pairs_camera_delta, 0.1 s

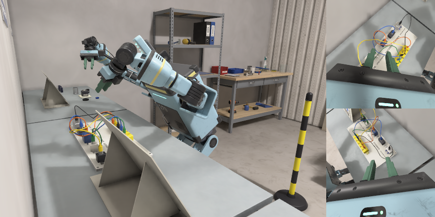R -478 -266 1461, 7 89 -45, -99 3 -11, 30. L -265 -86 984, -60 60 53, 50 -23 83, 30. Base. Camera 1354, 1 -96 -27

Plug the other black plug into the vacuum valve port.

R: position x=+0 y=+0 z=+0 | L: position x=+9 y=-2 z=-29 rotation rx=-0.7 ry=+2.7 rz=-0.3 | base forward=+0 left=+0 turn_left=+0.0
